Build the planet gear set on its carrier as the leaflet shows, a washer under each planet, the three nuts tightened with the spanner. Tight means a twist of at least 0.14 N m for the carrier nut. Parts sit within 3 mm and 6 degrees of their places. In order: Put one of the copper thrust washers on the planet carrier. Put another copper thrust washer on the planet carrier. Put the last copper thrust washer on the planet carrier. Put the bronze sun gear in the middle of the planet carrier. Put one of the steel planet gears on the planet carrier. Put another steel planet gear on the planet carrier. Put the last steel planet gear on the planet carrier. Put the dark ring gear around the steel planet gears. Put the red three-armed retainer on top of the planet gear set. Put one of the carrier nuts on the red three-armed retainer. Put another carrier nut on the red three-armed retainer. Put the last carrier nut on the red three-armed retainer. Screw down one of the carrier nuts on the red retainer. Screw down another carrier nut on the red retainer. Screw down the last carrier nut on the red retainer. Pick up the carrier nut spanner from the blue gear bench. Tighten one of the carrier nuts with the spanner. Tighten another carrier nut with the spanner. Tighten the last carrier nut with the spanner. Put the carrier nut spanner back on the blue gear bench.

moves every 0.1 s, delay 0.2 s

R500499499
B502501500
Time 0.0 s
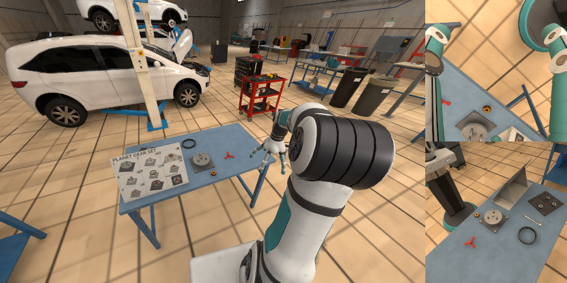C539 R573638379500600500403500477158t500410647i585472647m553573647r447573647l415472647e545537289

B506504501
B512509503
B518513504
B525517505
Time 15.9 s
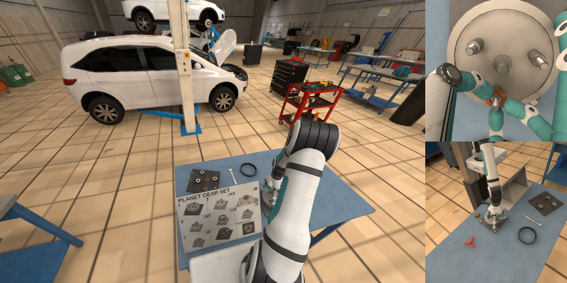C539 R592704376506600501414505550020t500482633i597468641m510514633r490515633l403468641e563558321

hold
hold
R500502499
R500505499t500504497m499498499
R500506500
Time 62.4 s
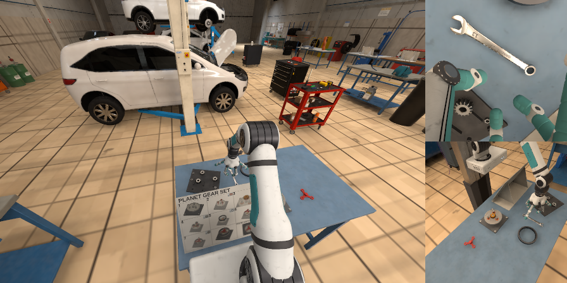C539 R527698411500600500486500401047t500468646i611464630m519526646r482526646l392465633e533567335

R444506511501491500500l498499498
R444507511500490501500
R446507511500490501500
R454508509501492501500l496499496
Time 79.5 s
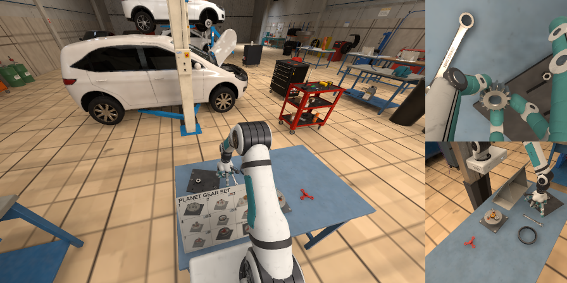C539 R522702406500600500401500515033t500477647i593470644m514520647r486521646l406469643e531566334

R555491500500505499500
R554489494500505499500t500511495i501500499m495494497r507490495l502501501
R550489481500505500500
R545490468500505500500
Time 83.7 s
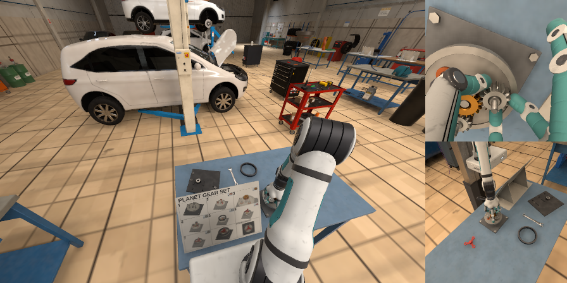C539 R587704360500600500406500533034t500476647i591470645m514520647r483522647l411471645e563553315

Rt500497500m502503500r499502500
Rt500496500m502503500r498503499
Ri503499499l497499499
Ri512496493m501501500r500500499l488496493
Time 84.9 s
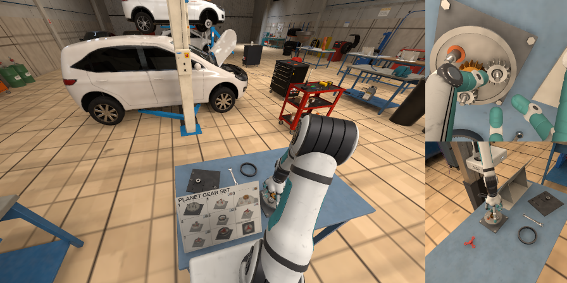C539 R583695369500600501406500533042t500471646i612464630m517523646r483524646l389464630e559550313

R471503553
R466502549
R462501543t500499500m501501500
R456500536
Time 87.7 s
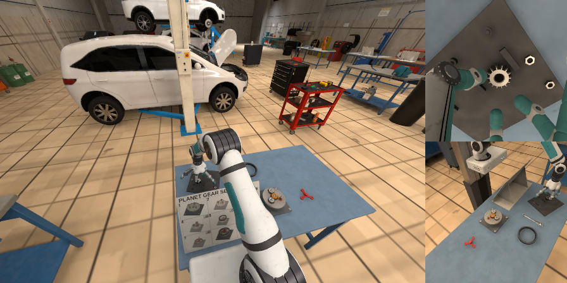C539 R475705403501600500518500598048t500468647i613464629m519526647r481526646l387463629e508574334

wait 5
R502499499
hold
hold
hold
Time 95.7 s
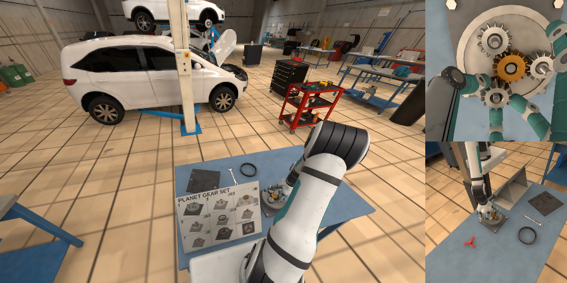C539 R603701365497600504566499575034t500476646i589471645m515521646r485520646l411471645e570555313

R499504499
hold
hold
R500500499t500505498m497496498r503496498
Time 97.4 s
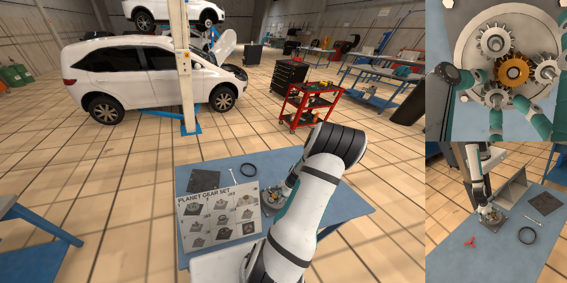C539 R603702364497600504566498575045t500469647i604466636m518525647r482524646l395466636e570555313

R493483510499498499500t500498500m502502500l497499497
R490492519499497500500t500495500m503504500r497504500
R488498525500497500500t500497500m502502500r499502500l496499496
R488500524500496500500t500495500m503504500r497504500
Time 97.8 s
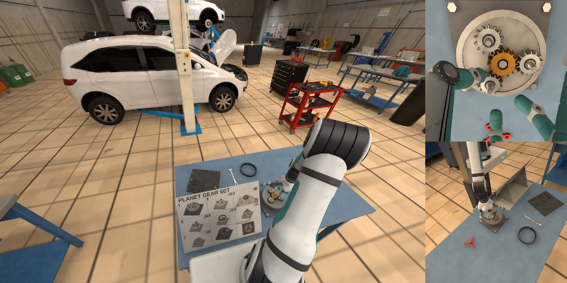C539 R602694367498600504565498576050t500467647i612464630m520526647r480527646l390464632e567552311

R488500522500496500500t500498500m501502500r499502500
R488500522500495500500t500496500m503504500r497504500
R488501523500494500500t500498500m501502500r499502500
R487500526500494500500t500495500m503504500r497504500
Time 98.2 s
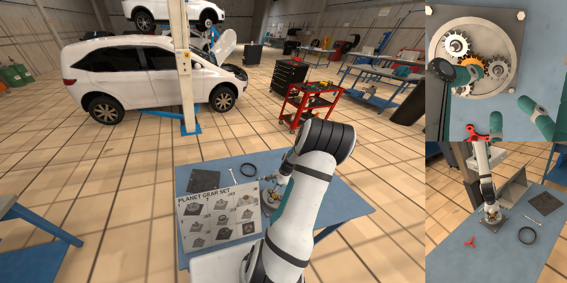C539 R596694379498600503560499580060t500462647i612464630m522530647r478531646l389464631e564556318

R486500527499495500500t500498500m501502500r499502500
R487500528500495499500t500496500m503504500r497504500
R487500528500494499500t500498500m501502500r499502500
R485499528500494500500t500495500m503504500r497504500
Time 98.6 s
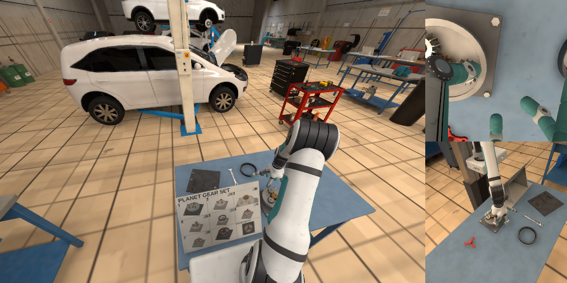C539 R590695391498600501553500585068t500457647i612464630m525534647r475534646l389464631e562560324

R485499528500495500500t500498500m501502500r499502500
R485501527500495500500t500496500m503504500r497504500
R485502527500494500500t500498500m501502500r499502500
R485501527500494499500t500495500m503504500r497504500
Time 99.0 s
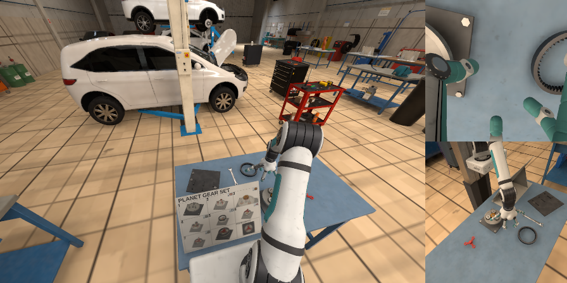C539 R585695402499600501546500589076t500453647i612464630m527537647r473537647l389464631e560564329

R487501526500494499500t500498500m501502500r499502500
R489502524500495500500t500496500m503504500r497504500
R489503522500495500500t500498500m501502500r498502500
R489505521500496500500t500495500m503504500r497504500
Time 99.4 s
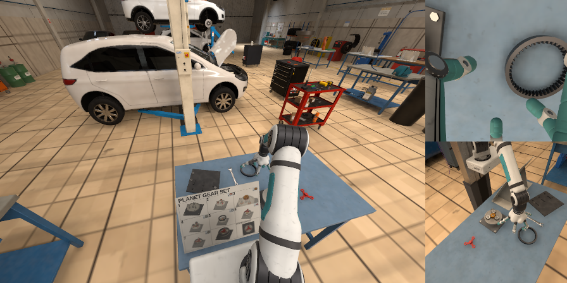C539 R579696414500600500538500592084t500449647i612464630m529540647r471541646l389464631e557571336

R489509522t500493500m504506500r496506500
R488516522t500490500m506508500r494508500
R490518518t500490500m507509500r493509500
R493514511t500489500m507509500r493509500
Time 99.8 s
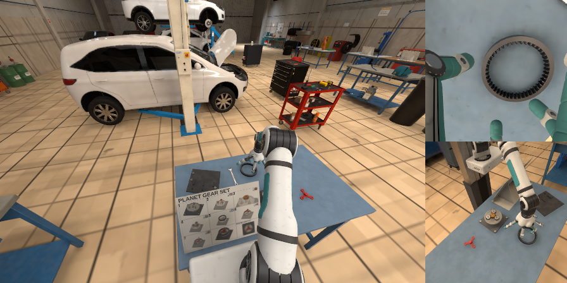C539 R574699425500600499533501594095t500444647i612464630m532545647r468545647l389464631e555579342

R496508505t500489500m507509500r493509500
Rt500489500m507509500r493509500
Rt500489500m507509500r493509500
Rt500491500m505508500r495508500
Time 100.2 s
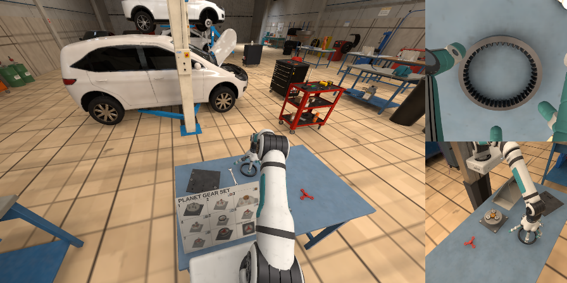C539 R570705430500600499533501594122t500430647i612464630m541556647r459556647l389464631e554587346

Rm503505499
hold
R500500499
R499508500
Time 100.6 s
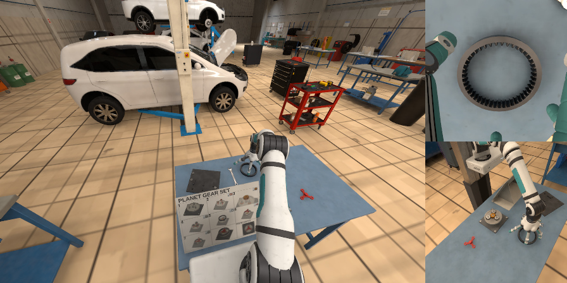C539 R570705431500600500533500594147t500418647i612464630m548566647r452566647l389464631e554587346

R498516501
R498520501
R499518501
R499514500
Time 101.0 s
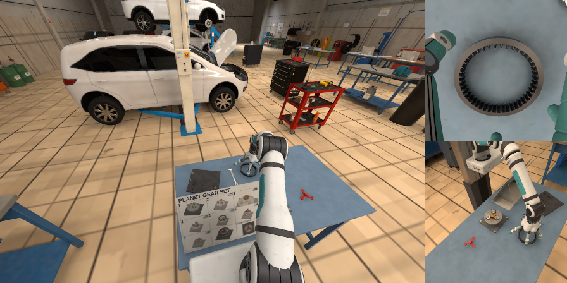C539 R570709431500600499533501594148t500418647i612464630m548566646r452567647l389464631e554590347

R499511499
hold
R500501499
Rt500502500m499498500r500499500l498499498
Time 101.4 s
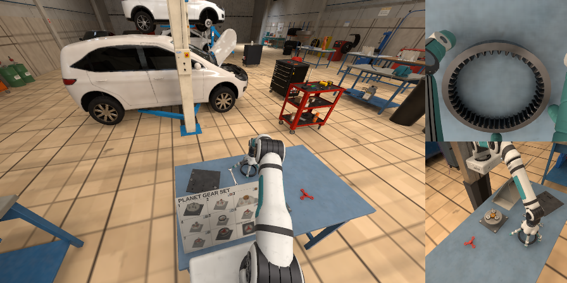C539 R569716431500600499533501594148t500418647i612464630m548566646r452567647l389464631e554595349

Rt500505500m497496500r502496500
Rm497496500
Rt500503500m497496500r502497500
Rt500502500m497496500r502497500
Rm497496500r502497499
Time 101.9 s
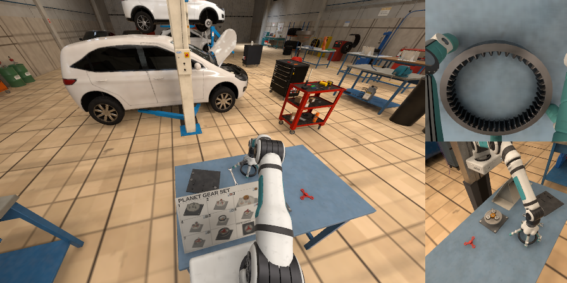C539 R569717431500600500533500594139t500422647i612464630m545562646r454563647l389464631e554596349

Rt500502499m497495500r503497499
Rt500503500m497495500r503496500
Rt500504499m500499500r504495500
Rt500504500r504495500
Rt500499500m498498500r501499500
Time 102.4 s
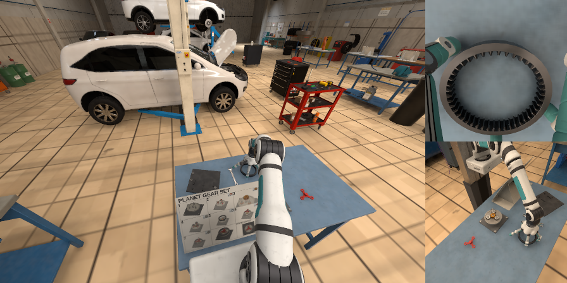C539 R569717432500600500533500594130t500425647i612464630m542558646r457559646l389464630e554596349

Rt500507501i498500502m493491501r505493501l500500499
Rt500518501i494502505m488484501r510486501l503501502
Rt500525500m485480500r514481500l505502505
Ri494502505m487485499r514482499l505502504
Rt500524498i494502505m486483498r515480499l504501503
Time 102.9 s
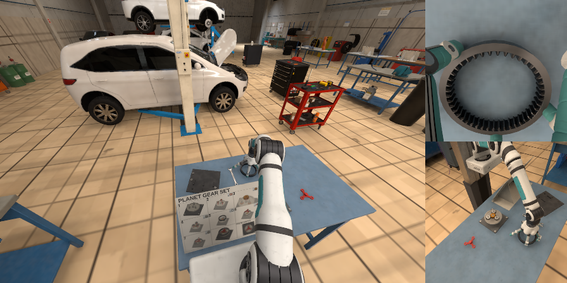C539 R569717432500600500533500594120t500431647i610464631m540553647r459556647l391465633e554596349

Ri494502505l505501503
Ri494502504l506502504
Rt500524498i495502503l506502504
R500499498i496501503r515479499l506502504
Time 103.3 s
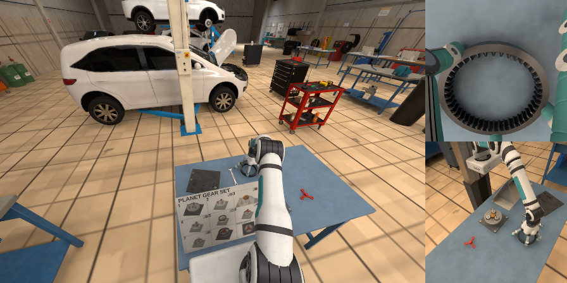C539 R569717432500600500533500594120t500431647i602467638m540553647r459556647l399467639e554596349

R500494499i495502503
R501489499t500525498i496501502m484481498r516478498
R500486500i499500500m484483498
R499486500i498500501
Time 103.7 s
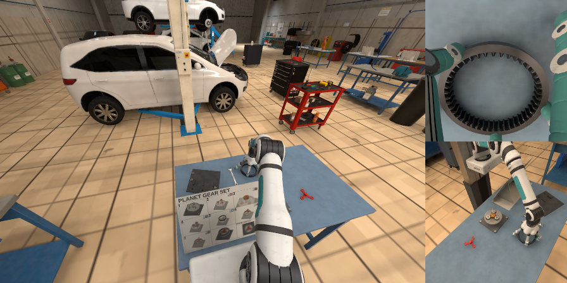C539 R569716431500600499533501594118t500432647i597468642m540551646r459555647l405469643e554595349

R499489500i497501501m483483498r517479498
hold
hold
R500497499t500526498i497501501m483483498
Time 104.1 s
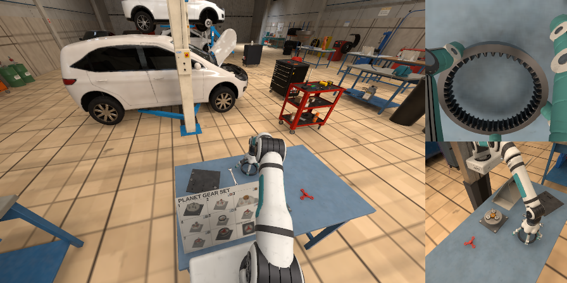C539 R569712431500600500533501594120t500431647i592470644m540552646r458556646l406469643e553592348

R500496498
R502489494
R504480489r520479499
R509472475500503500500
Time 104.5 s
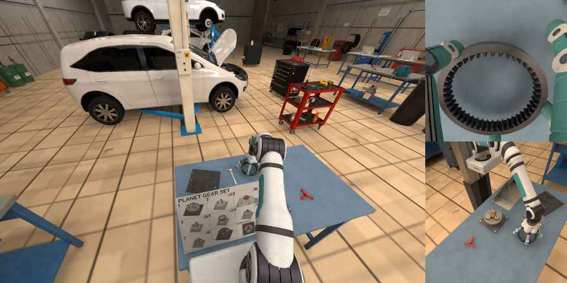C539 R569712431500600499533501594122t500429647i589471645m541552646r457556646l406469643e553592347

R514469461500506500500
R517467454500507500500
R517468452499507500500
R519473450499507500500m481483498
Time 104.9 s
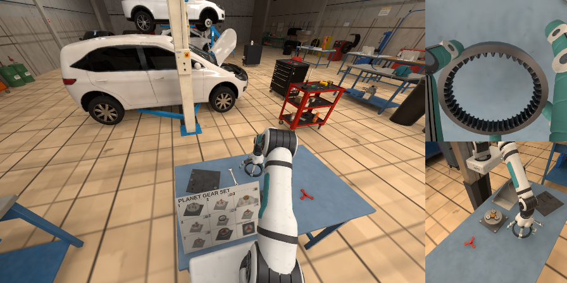C539 R574701419500600500539500592124t500429647i589471645m541553646r457557646l406469643e555578341

R521478449499507500500
R521485447499508500500
R521490446499508500500
R520496446499507499500
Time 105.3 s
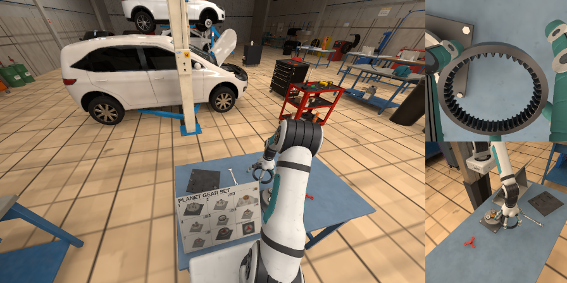C539 R583690397500600500549500587124t500429647i589471645m541553646r457558646l406469643e558561327

R518499448499507499500
R515503456499506500500
R512504466500504500500
R507506481
